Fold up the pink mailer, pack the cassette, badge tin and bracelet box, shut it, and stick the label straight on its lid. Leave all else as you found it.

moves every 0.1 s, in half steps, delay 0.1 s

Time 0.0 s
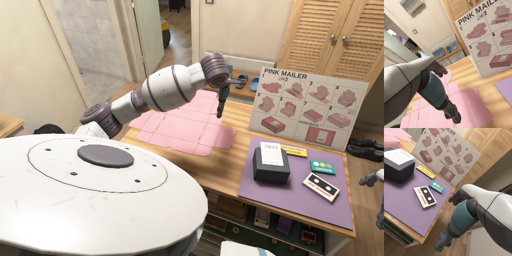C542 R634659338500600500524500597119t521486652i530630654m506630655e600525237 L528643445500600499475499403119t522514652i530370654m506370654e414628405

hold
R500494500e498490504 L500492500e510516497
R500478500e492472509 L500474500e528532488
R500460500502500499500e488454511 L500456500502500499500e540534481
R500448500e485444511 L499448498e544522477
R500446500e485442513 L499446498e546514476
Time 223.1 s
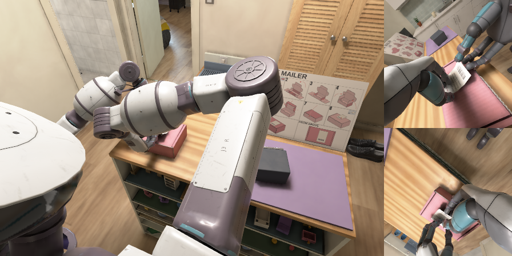C542 R457652415529535589499593464018t522539653i530577655m506577654e539568359 L456663441497600502406496535025t522465654i530419655m505419655e353652396

R562492459487466516500
R556494468486466514500 Lm500501500
R552496485483466511500 Li500494501
R545500503482466506500
R536504517483466501500 Lm501499500
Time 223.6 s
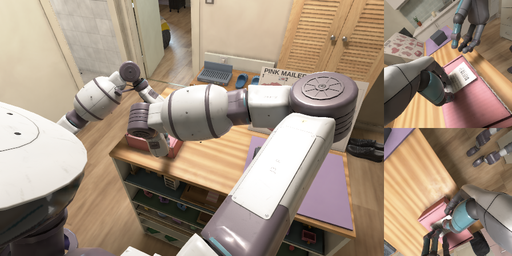C542 R470652408497549587503587451017t522539653i530577655m506577654e566568339 L457663441496600502406496535024t522465654i530420654m505420654e353652396

R532506528483464498500e532496467
R530506535485464497500e524498476
R527512535486468498500e516504485 Li500493502
R524522530488476497500
R517526528493484498500
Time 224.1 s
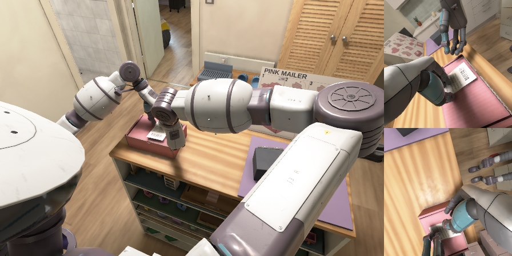C542 R476655415474560575520580443017t522539653i530577655m506577654e572569333 L457663441496600502406496535025t522465654i530420654m506419654e353652396

R509534524
R504530515 Lm499500500
R502516506
Rm500504502
Rm500506503
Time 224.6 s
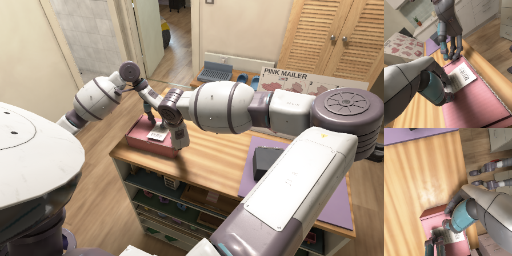C542 R477659418471562573522579443015t522539653i530577655m506572652e572573334 L457663441496600502406496535025t522465654i529419655m505419654e353652396

Rm499507503
Rm499509503 L497516492
Rm499509503 L491516476i501494501
Rm500510504 L486516463
Rm500511504 L484516457
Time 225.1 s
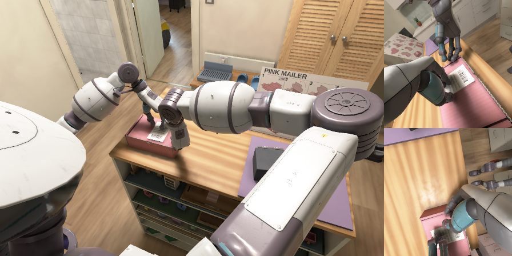C542 R477659418471562573522579442015t522539653i530577655m506572653e572573334 L455663437496600502406496535025t522465654i529419654m505419654e350653394

Rm500512504 L481516456
L482516458i501495502
R501508504m500513504 L483516460i501496502
L487516461
Rm500513503 L498516468497502500500i501497501
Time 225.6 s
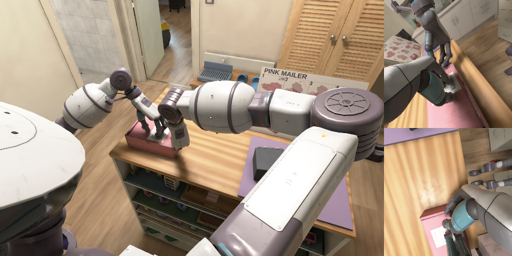C542 R477659418471562573522579442016t522539653i530577655m506574654e572573334 L451663426497600502406496535025t522465654i530418655m505419654e342655389

Rm500513503 L514516479495502494500
Rm500513503 L523516494495502491500
Rm500514504 L526514510497500492500i501493502
L525514526496500495500t499497499
Rm499514503 L527514540t497494498i500500499
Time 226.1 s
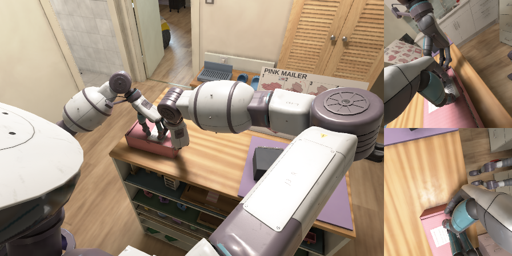C542 R477659418471562573522579443017t522539653i530577655m506576654e572572334 L456663425502600499406502535033t527471655i531415656m505419654e345658389

L524514550t493492498i499503499
L522514551t493492498i499503499
Rm499514504 L520512551t496496499i499505499
L520512551t497495499i499507499m500502500
L517512540t498493498i500508498m500503499
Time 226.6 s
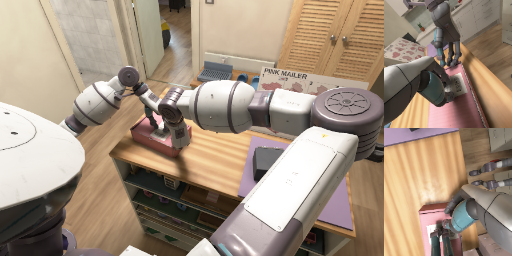C542 R477659418471562573522579442017t522540653i530577655m506576654e572572334 L461663437502600498406503535020t525461652i530421654m505420654e354655394

L509512524
Lt497498500i500501500
Rm499514504 Lt497502501i500498500
Lt497504502i500497501m500499501
L497502502t497506502i500496501m500498501
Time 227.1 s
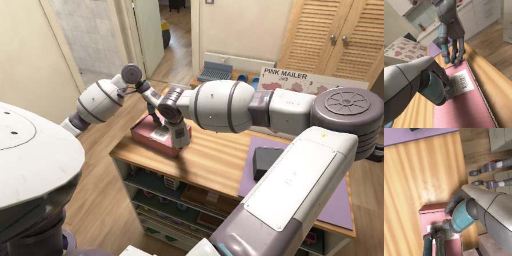C542 R477658418471562573522579442017t522540653i530577655m506577654e572572334 L462663439503600498406503535012t524456651i530424653m505422653e355655395

L489486499i500497501
L476480489501504502500t498506501i500498500
Rm499514504 L460484475502508503500t499505501i500497501m500499501
R498512501502500499500 L450494466502510506500
L447500462502512506500
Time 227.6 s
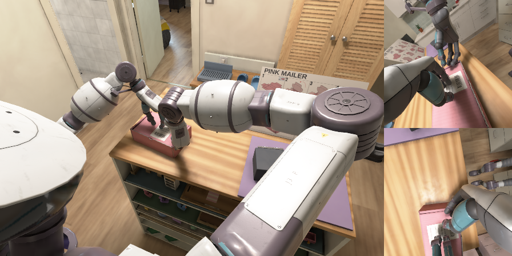C542 R477659418471562573522578442017t522540653i530577655m506577655e572572334 L454660434500600500408500540024t521464653i530420655m505420655e348654393

L459506471501510504500
L478516485
L492522493
L497524500
L498518501
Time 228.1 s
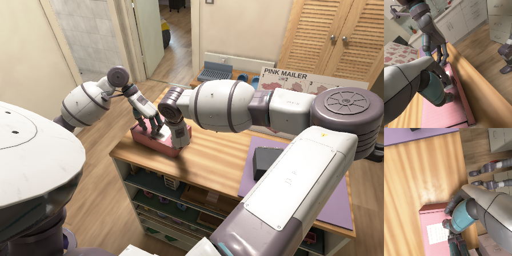C542 R477658418471562573522578442017t522540653i530577655m506577655e571572334 L448663429499600501410499544025t521465653i530419655m505420655e342655390

Rm500513504 L500512503
hold
hold
Li500500499m501499500
R505494496t499496500i500503500m499517503 L497490505t500502500i500497500m501496500
R511458489t499493500i500506500m499521502 L492454506t500506500i500493500m501492500
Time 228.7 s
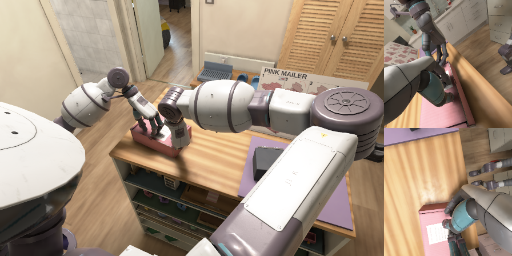C542 R478658418471562573522578442020t522539653i530578655m506580656e572572334 L448663430499600500410499544026t521465653i530419654m506419655e342655390

R520436477499508498500t500490500i500509500m500523500e515458470 L476430514500498500500t500509500i500490500m500490500e504482515
R524438463493520501500t500489500i500511500m500507498e509454473 L448432528498492494500t501511500i500490500m499490500e465466504
R523454454487528500500t500490500i500510500m501498498 L424450539497486490500t501510500i500491500m499491500
R523464451484534500500m500494498 L408462552496482488500
R526472452483536498500m500495499 L405474554496482488500
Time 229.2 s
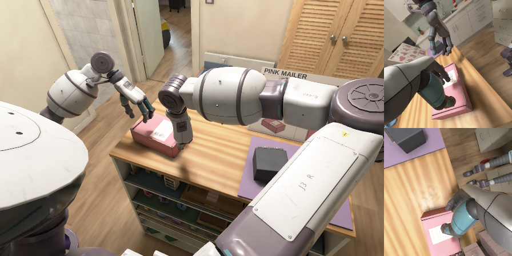C542 R484644408485568572511574433049t521524653i530592655m506596655e575562326 L433647438505600499407505535054t522479653i530405655m506404655e333647390

R529474449482536499500 L407474556496482488500
R530472448482536499500e504470479 L410472553496482488500
R530470448482536499500e504472479 L410472551496482488500
R529470449482536499500e505476478 L429478539497486492500
R529472449482536499500e506474475 L465490520
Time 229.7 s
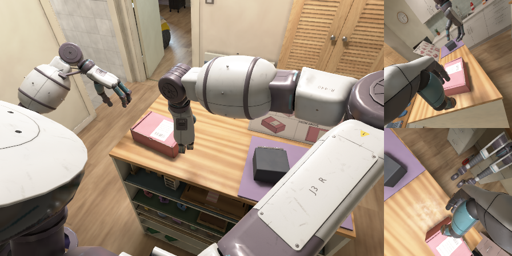C542 R493636394508578562487562423049t521523653i530593655m506593655e577555320 L410640452517598497404517520055t522480653i530404655m506404655e320642383

R525480460486528498500e505482481 L495500507500498500500
R514490482492514499500 L506502501
hold
L500502500
hold
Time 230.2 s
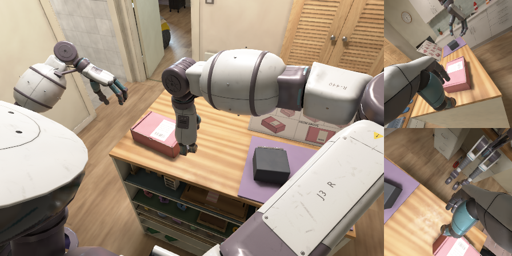C542 R497634389516582555477557421049t521523653i530593655m506593655e578553318 L409640452517598497403517519055t522480653i530404655m506404655e319642383

hold
hold
R500500497 L502500499
R500500497
hold
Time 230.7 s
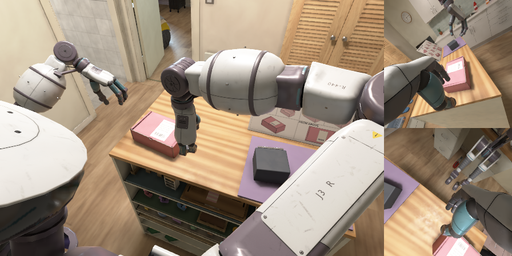C542 R497634388516582555477557421049t521523653i530593655m506593655e578553318 L409640452517598497403517519055t522480653i530404655m506404655e319642383

hold
L542512492500508503500t500496500i500502500m500502500
L586522486502514506500t500493500i500505500m500506500
L606528486503516508500m500509500
L604524487502516506500t500495500i500505500m500505500
L602524484502516506500t500496500i500505500m500505500
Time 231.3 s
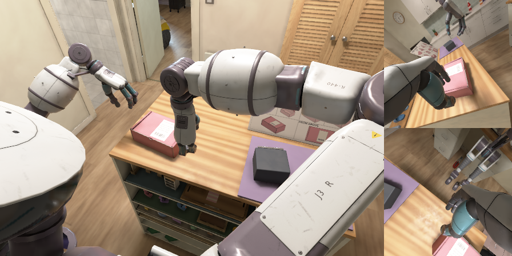C542 R497634388516582555477557421049t521523653i530593655m506593655e578553318 L426644450513599497405513528043t522474653i530409655m506411655e333646390

L600524485502516506500i500505500
L600524485502516506500t500495499i500503499m500503499
L602526484502516506500t499499500i500501500m500501500
L598530482504514505500t500496499i500502500m500502500
L588536482502512503500t500491498i500506499m500503499
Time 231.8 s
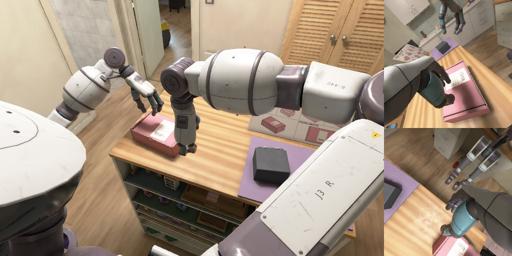C542 R497634388516582555477557421049t521523653i530593655m506593655e578553318 L453651445506600497410507543034t522469653i530414654m506414654e355649398

L570544483t499500500i500499500m501500500
L550548483t500504501i500498501m500498501
L524540489502500499500i500497501m500498501
L506528495
L500522500t500501500
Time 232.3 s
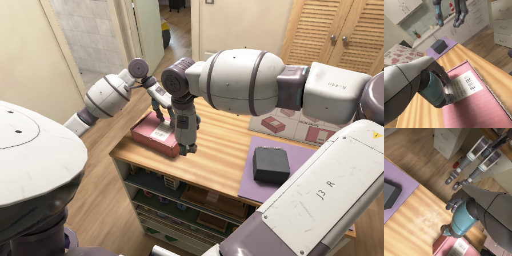C542 R497634388516582555477557421049t521523653i530593655m506593655e578553318 L467662441505600497412505547034t522469653i530414655m506414655e363654398

L500518500500500500500
L500506500
L499490496
L482488468e468502492
L467492442
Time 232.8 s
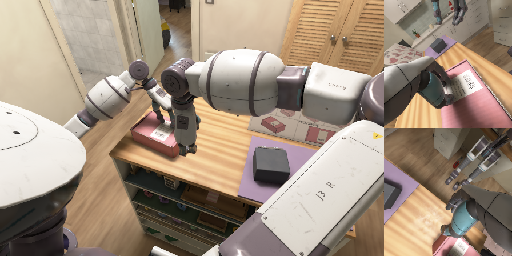C542 R497634388516582555477557421049t521523653i530593655m506593655e578553318 L467662440504600498412505547035t521470653i530415655m506415655e360653397

L473506453
L488514481
L500520500
L502518503
L503502500
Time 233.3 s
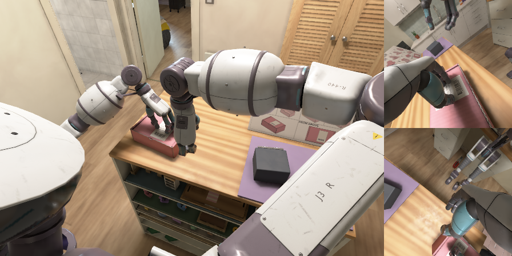C542 R497634388516582555477557421049t521523653i530593655m506593655e578553318 L462663433505600498412505546035t523470653i530415655m506415655e355656394

L500488497
L492486483t499500500
L482492468
L478500459
L479500463
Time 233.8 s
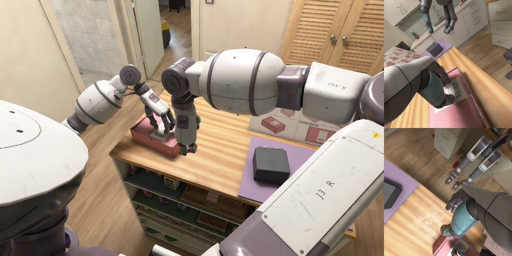C542 R497634388516582555477557421049t521523653i530593655m506593655e578553318 L460661428505600498412505547035t521470653i530415655m506415655e351656392

L487508477
L495518494
L501520502
L501518502
L500518500
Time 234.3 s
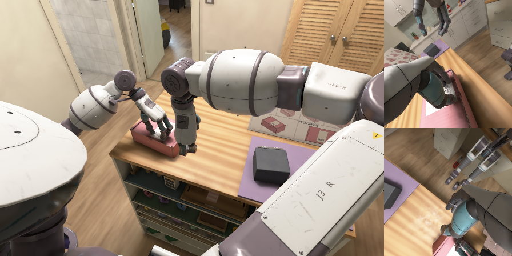C542 R497634388516582555477557421049t521523653i530593655m506593655e578553318 L458663424505600498412505546035t522470653i530415655m506415655e348658391

hold
hold
hold
L498478504t500505501i500496500m500496500
L489444509t500510501i500493500m500492500
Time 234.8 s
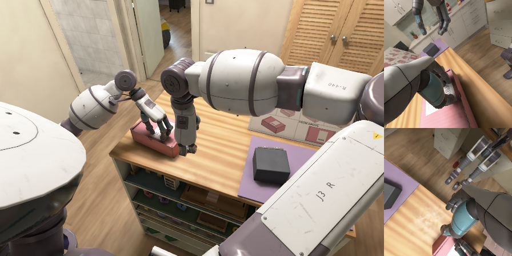C542 R497634388516582555477557421049t521523653i530593655m506593655e578553318 L458663424503600498412504546034t521469653i530414655m506414655e348657391

L463430524499494496500t500512501i500490500m500490500
L433444538498488494500t500510500i500490500m500490500
L413460548497486492500
L408472555497484492500
L408478557498484494500
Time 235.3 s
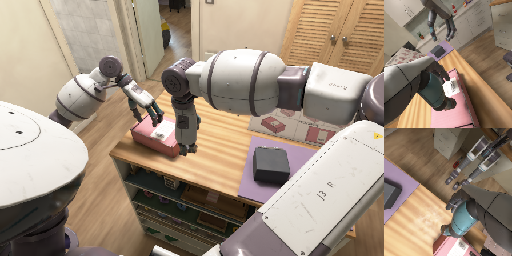C542 R497634388516582555477557421049t521523653i530593655m506593655e578553317 L443649433509600497408509539061t521483654i530402655m506401655e337650390

L409476556498484494500
L408476555498484494500
L408476555499484496500
L408476555499484496500
L416478551496484495500
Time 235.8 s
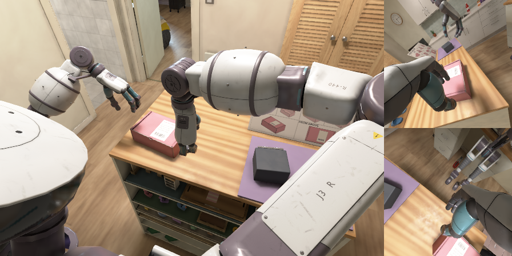C542 R497634388516582555477557421049t521523653i530593655m506593655e578553317 L418642448515599497404515524062t521483653i530401655m506401655e323645385

L446488532
hold
L500500500501500502500
hold
L502500499
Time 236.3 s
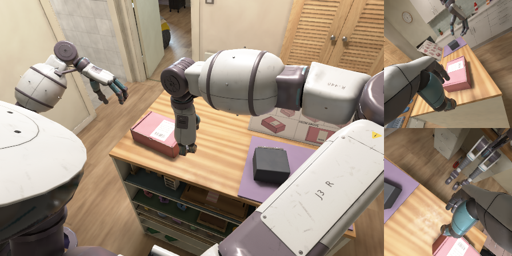C542 R497634388516582555477557421049t521523653i530593655m506593655e578553318 L409640454517598496403518519062t521483653i530401655m506401655e321643384

hold
L500502500
hold
hold
hold
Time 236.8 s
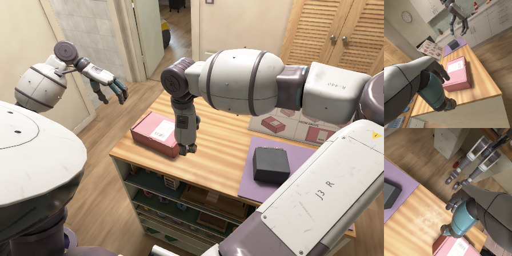C542 R497634388516582555477557421049t521523653i530593655m506593655e578553318 L409640454517598497403517519062t521483653i530401655m506401655e321643384

hold
hold
hold
hold
hold
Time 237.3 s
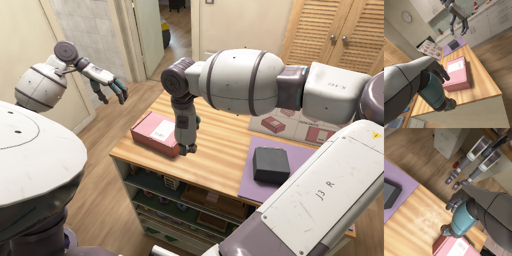C542 R497634388516582555477557421049t521523653i530593655m506593655e578553318 L409640454517598497403517519062t521483653i530401655m506401655e321643384

done
